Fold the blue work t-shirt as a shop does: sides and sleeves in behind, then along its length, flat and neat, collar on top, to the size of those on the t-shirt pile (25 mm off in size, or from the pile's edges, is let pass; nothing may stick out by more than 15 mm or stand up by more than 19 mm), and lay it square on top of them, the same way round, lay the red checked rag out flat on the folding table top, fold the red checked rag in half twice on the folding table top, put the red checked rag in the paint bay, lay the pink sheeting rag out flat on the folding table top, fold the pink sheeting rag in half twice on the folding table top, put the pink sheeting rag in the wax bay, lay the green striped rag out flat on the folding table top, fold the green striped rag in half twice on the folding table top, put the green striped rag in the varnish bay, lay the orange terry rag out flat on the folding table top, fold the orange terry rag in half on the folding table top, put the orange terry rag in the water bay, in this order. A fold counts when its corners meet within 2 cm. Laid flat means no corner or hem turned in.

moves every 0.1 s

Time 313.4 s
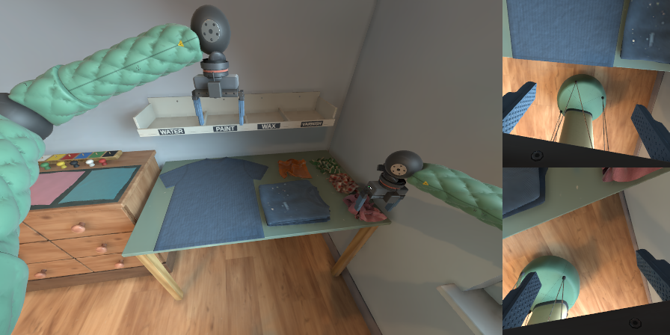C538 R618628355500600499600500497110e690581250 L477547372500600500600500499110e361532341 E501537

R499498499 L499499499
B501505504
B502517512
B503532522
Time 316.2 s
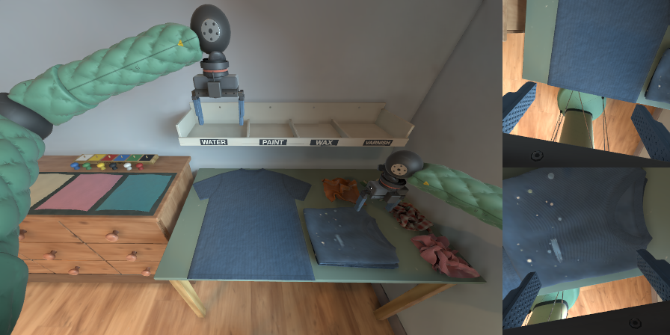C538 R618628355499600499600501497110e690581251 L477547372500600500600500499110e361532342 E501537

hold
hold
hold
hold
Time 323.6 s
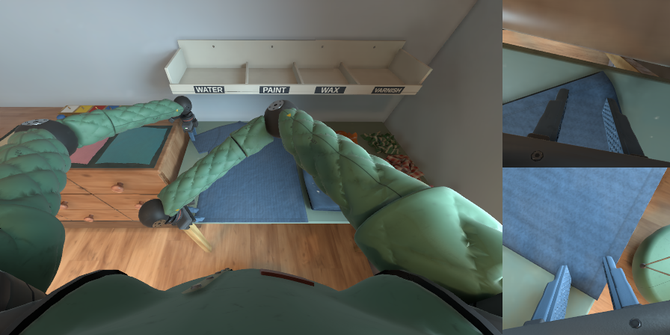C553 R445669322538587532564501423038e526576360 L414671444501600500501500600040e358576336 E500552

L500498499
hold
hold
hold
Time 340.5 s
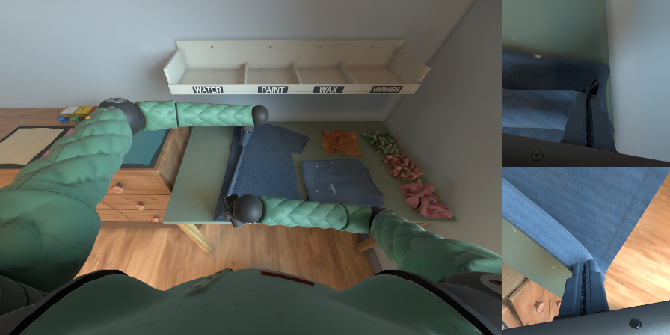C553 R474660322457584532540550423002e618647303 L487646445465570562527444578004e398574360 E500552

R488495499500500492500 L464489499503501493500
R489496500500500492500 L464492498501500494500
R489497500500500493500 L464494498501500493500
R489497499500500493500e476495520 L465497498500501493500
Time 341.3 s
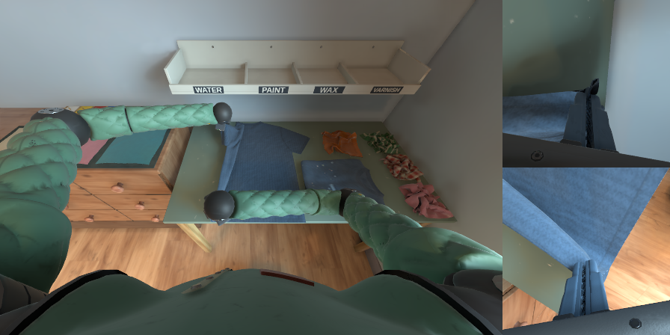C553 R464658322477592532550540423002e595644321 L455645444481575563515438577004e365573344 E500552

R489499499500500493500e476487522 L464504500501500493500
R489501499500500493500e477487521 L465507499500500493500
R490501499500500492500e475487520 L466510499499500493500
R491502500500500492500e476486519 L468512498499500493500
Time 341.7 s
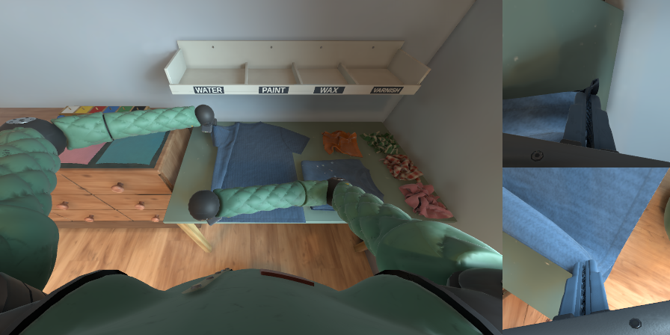C553 R459659322488594532555534423002e584638330 L440649444489577563509438578004e353573334 E500552

R491503499500500492500e477485519 L470514498498500492500
R491504499500500492500e476481521 L472517499493499492500
R492505498500500491500e476478522 L473520500489499492500
R494505499500500492500e478479519 L477521499486499494500
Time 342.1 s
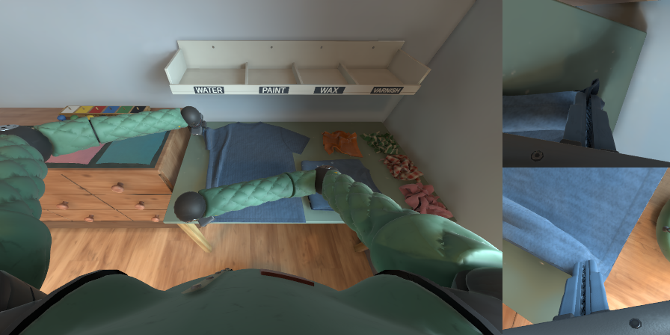C553 R455662322500594533558527423002e574631339 L428658445498585553501447585004e346574328 E500552

R495505500500500493500e481483515 L480521498484500496500
R497505499499500493500e484486512 L488517499484500498500
R498504499499500494500e485487511 L491515499483500499500
R499503499500500495500e488487510 L494513498483500500500
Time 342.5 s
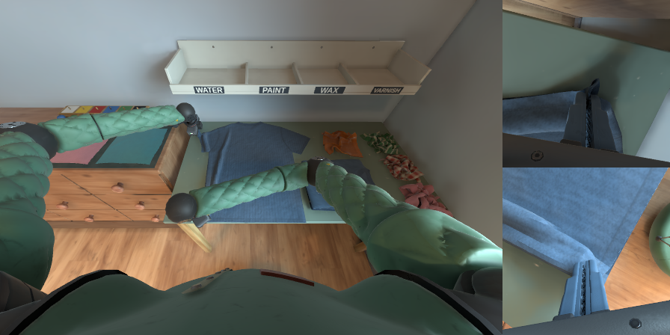C553 R454664322509594532561521423002e566624344 L422666444501595531499469595004e349574330 E500552

R499504499500500496500e489487509 L496512498483500500500
R499503499500500496500e490487509 L497510499483500500500
R500503499500500496500e491487509 L499509499484500500500
R500501499500500497500e492487509 L500506499487500500500
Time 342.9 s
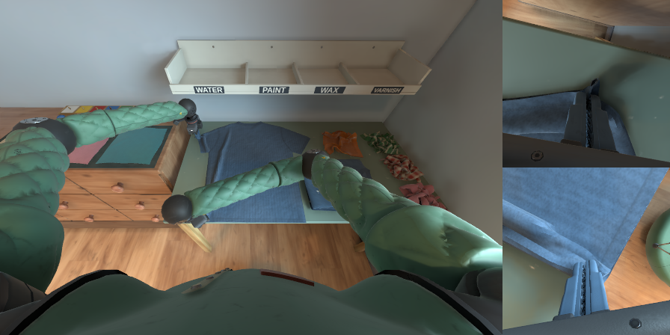C553 R453666322515593533562517423002e561618348 L421672444501600506500494600004e357575337 E500552

R501500499500500498500e495488507 L500503499490500500500
Re498492505
L501498498499500501500
hold
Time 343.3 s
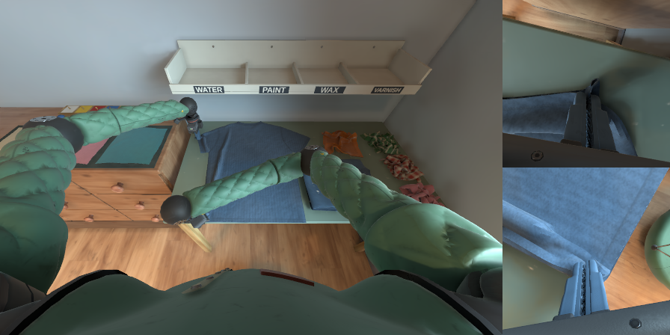C553 R453666322516593533562516423002e560615350 L421672444501600500500500600004e361576339 E500552

hold
hold
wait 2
R502499499 L502498499
hold
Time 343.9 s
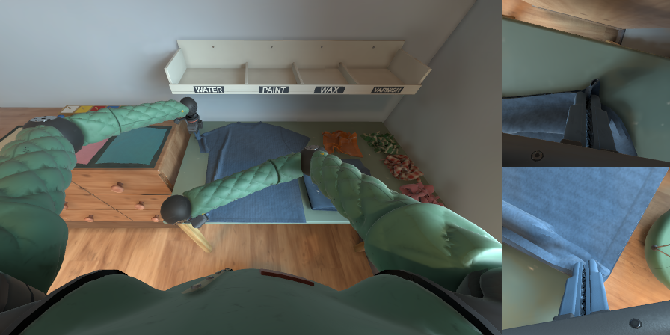C553 R453666322516593533562516423002e560615350 L421672444501600500500500600004e361576339 E500552

hold
R501498499
hold
L500498499500500500532
hold
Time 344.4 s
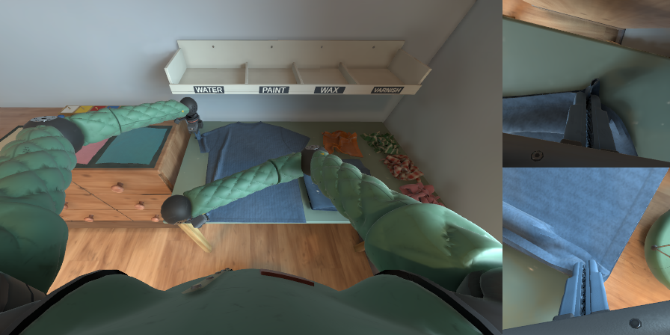C553 R453666322516593533562516423002e560615350 L421672444501600500500500600004e361576339 E500552

L501498499
hold
hold
hold
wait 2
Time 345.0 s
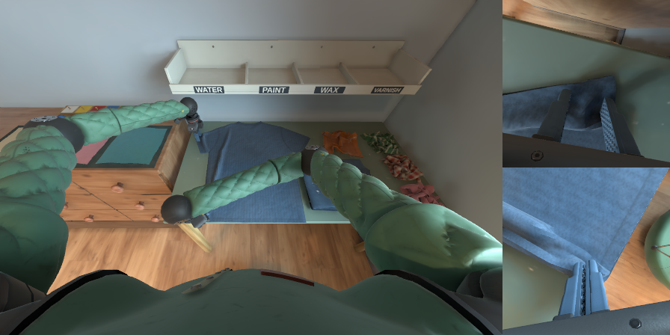C553 R453666322516593533562516423002e560615350 L421672444501600500500500600036e361576339 E500552

L502495496503501500500
L503491493507504501503
L503488491509508501503
L504489492509511501503
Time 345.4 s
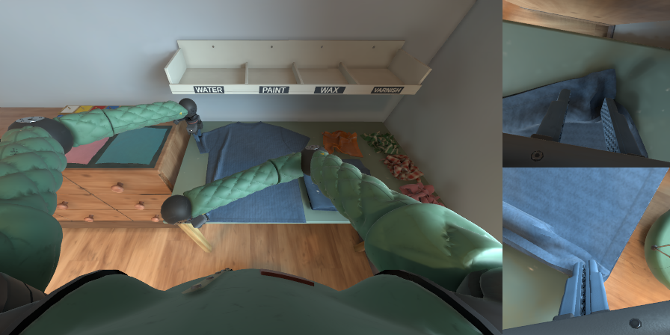C553 R453666322516593533562516423002e560615350 L422669442500599510508490599039e356574336 E500552

L503493495507514502503
L503496498503516503495
L502497499501517503500
L502497499501517503500
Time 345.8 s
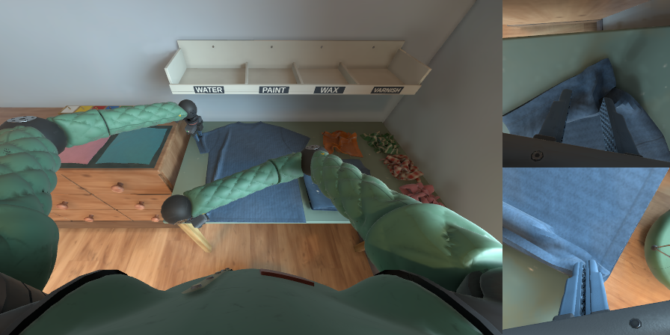C553 R453666322516593533562516423002e560615350 L422668441499599515532486594034e353573334 E500552

L501497499501517504500
L502497499501517504500
L502497499500517504500
L502498499500517504500
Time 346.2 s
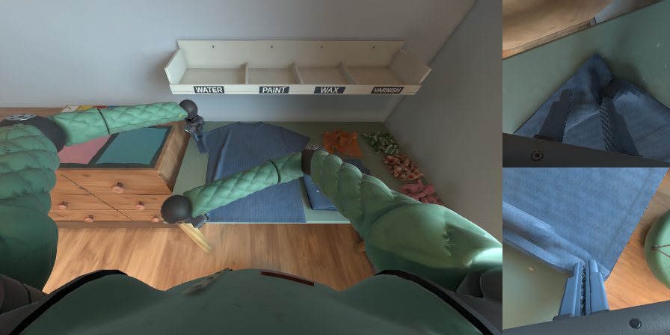C553 R453666322516593533562516423002e560615350 L423668441498599516556488582034e354571335 E500552

L502498499501517504500
L502497499501518503503
L502497499501517503500
L501498499501517504500
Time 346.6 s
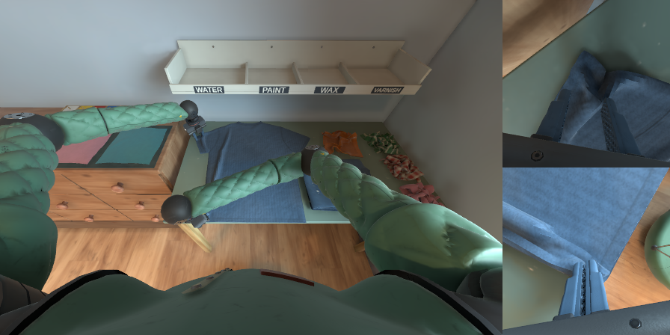C553 R453666322516593533562516423002e560615350 L423668441497598518576490564037e353570335 E500552

L501498499501517504496
L501497500500517504500
L501498499500514503500
L501498499501509502500
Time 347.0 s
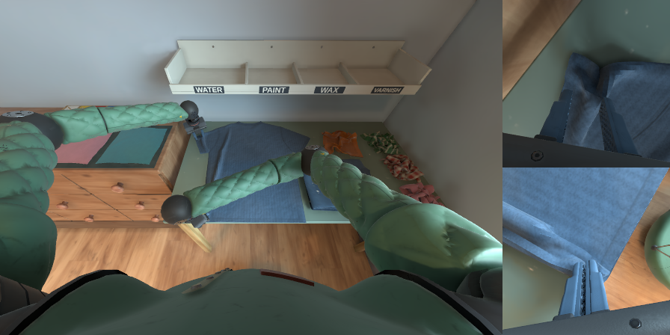C553 R453666322516593533562516423002e560615350 L423668441497598520589494545033e353569335 E500552

L501498499501505501500
hold
hold
L496500501502499502503
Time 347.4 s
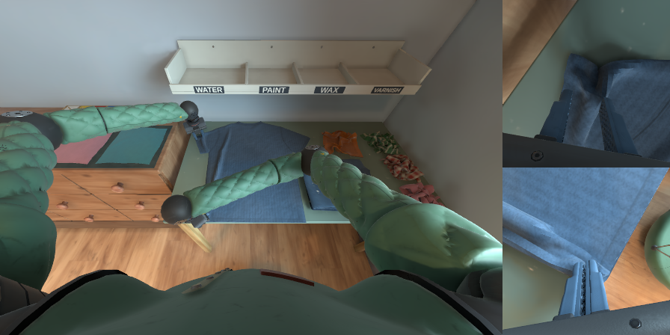C553 R453666322516593533562516423002e560615350 L423668441496598521590494542033e353569335 E500552

L491501504504499504495
L487503505507500506500
L487504505508500508500
L491505503507499507500
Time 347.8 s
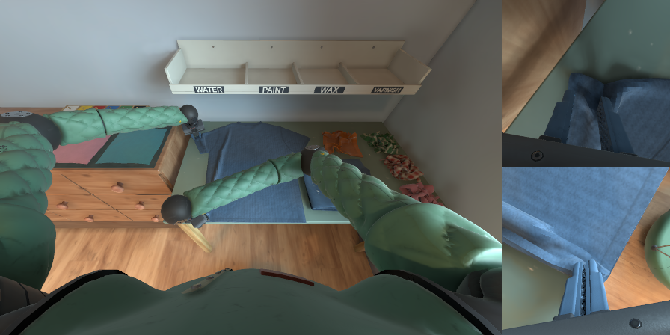C553 R453666322516593533562516423002e560615350 L418670444487594530591499542028e353569334 E500552

L497504501505499504500
L499506499
L501506499501500501500
L501505499
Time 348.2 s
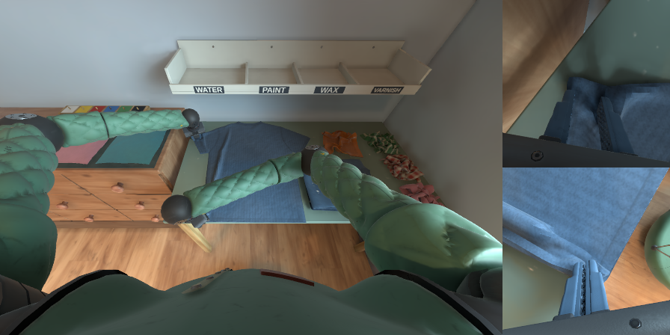C553 R453666322516593533562516423002e560615350 L417673444484593533590500543028e353571335 E500552

L501503499500500500497
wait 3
L501500498
hold
hold
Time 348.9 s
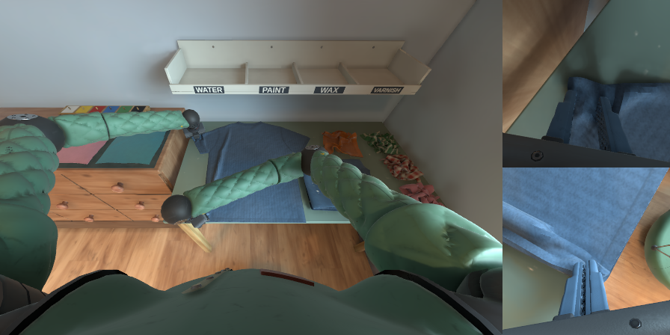C553 R453666322516593533562516423002e560615350 L417674444484593533590500543025e353571335 E500552

L501500499500500500490
L501500499500500500490
L501500498500500500490
L501500498500500500495
L501500499500500500503
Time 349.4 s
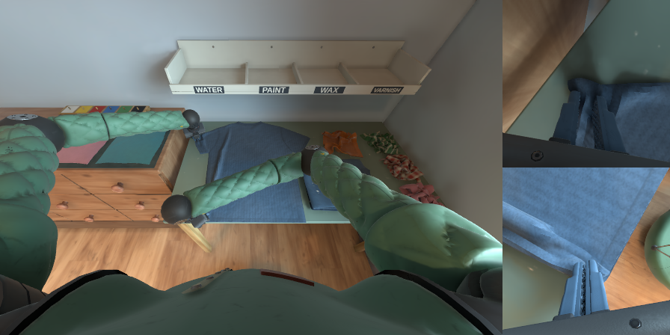C553 R453666322516593533562516423002e560615350 L417674444484593534590500543016e353571335 E500552

L501500499500500500492
hold
hold
hold
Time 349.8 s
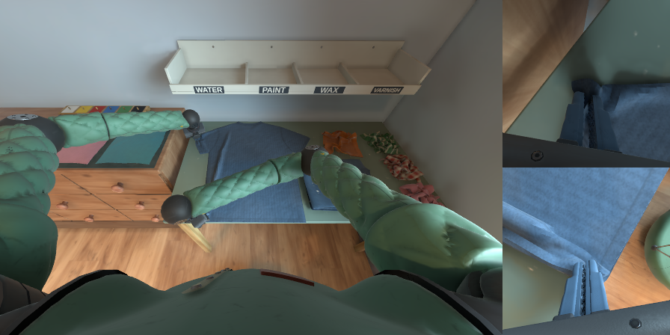C553 R453666322516593533562516423002e560615350 L417674444484593534590500543008e353571335 E500552

hold
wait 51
R501496499500500502500e504494504 L502493499501502501500
R502494499500500505500e509489506 L504484499504505503500
R503491499500500508500e516491505 L507474500506507505495
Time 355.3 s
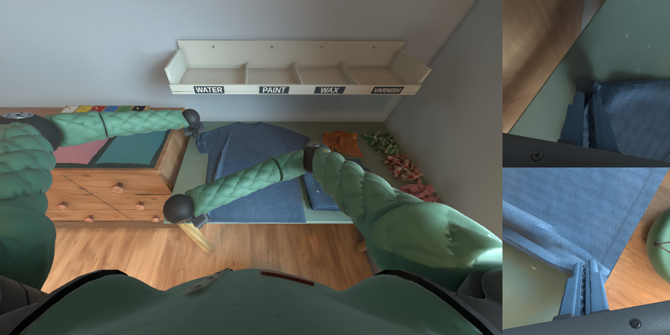C553 R454665322511594533561520423002e562613351 L418670444483591538592501538007e353570334 E500552

R504490498500500510500 L511469499506508506500
R506491498500499511500 L516469500506509507500
R507491499500499510500 L521469501505509509500e511488512
R508493500499500509500 L524474500504508510500e515488515
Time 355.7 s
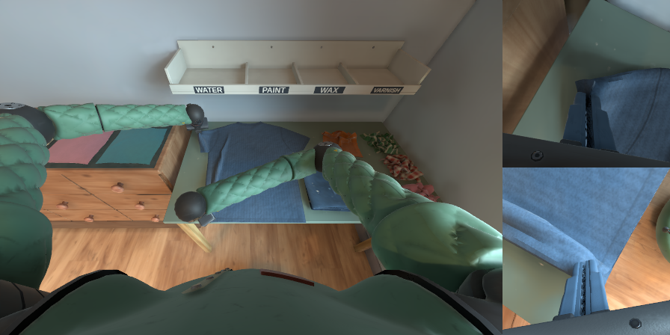C553 R456661322497595532558528424002e571612352 L425657445479585548596509526004e352564335 E500552

R509494500499500510500 L527475500504508509500
R510495499500500509500 L528478500502508509500
R509495499501500508500 L529480500501507508500
R509496498500500508500 L530482500501507508500
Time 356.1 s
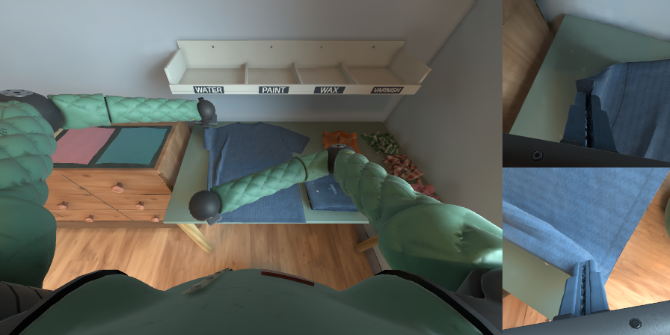C553 R460660322484593532554536423002e582613349 L437648445474581553597521516004e358558341 E500552

R509496498500500508500 L531484500500507508500
R510496498500500508500 L533487499499506507500
R511497499500500508500 L534489499499506507500
R511498499500500508500 L533490499499506507500
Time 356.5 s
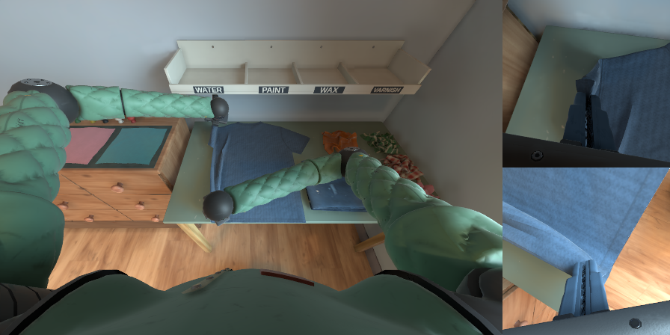C553 R464659322473591532549541423002e593614346 L451644445470578555595532506004e367555348 E500552

R511498499500500508500 L533491499499506507500
R511499499500500508500 L534493499499506507500
R512500500500500507500 L535495499500506507500
R512500500500500507500 L535497500500506507500
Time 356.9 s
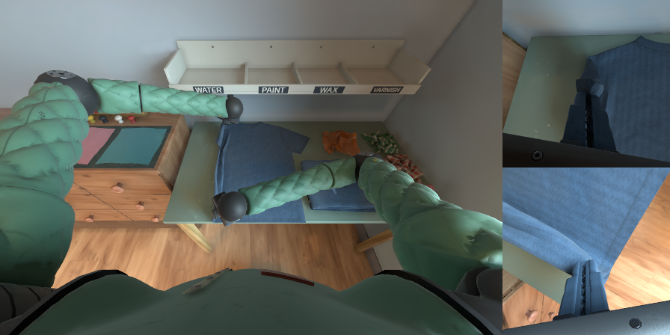C553 R468659322463587532544546423002e605615341 L465642445468575557591541497004e379553355 E500552

R511501499500500508500 L534499500500505507500
R511502499501500508500 L534500500500506507500
R511502499501500508500 L532502500500506507500
R510503499500500508500 L531504500500506507500
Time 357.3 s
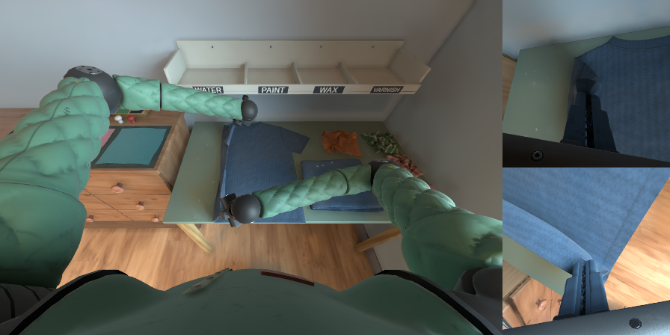C553 R473660322453582532538552423002e617616335 L479643446465572560586551490004e392553361 E500552

R510503499500500508500 L530507498500506507500
R510503499500500509500 L530510498499505507500
R509504499500500509500 L529511499499505508500
R507505499500500507500e525511472 L526511499499504507500
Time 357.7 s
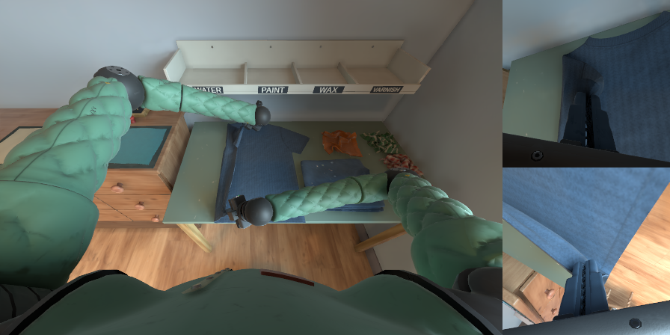C553 R477662322443576532531556423002e628618326 L492648445462568562578560482004e406555365 E500552

R505504498500499506500e522524461 L520510499499503506500
R505503498500500506500e520534450 L515510499498502506500
R505504499501500507500e519536443 L515514499498503507500
R504506500501500508500e517532443 L517518499499503507500
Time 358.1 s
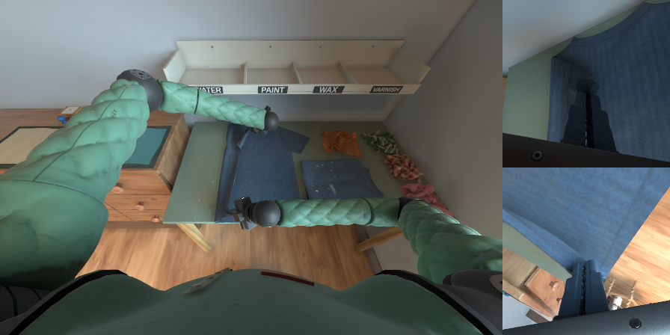C553 R479664322436570531527558423002e637631305 L499654446457566562571567478004e418558368 E500552

R504508500500500509500e515526446 L517522498499503508500
R504509499500501510500e514518452 L513526499498504508500
R502508499501501510500e512511463 L508525499498504507500
R501507499501500508500e509506474 L503521499498503505500
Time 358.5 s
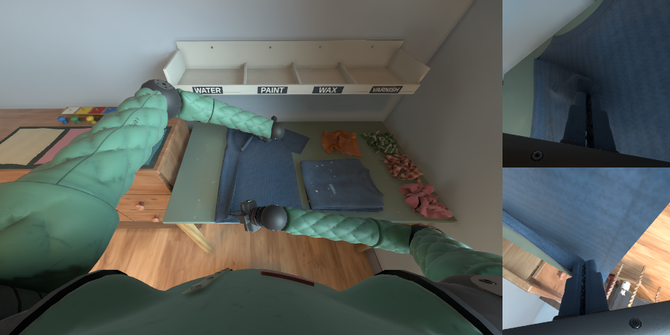C553 R480669323427560532518562423002e642641284 L504666446453562563562574473004e429564368 E500552

R500504499500500506500e506503485 L500513499
L500504499499501501500
L499500499
hold
hold
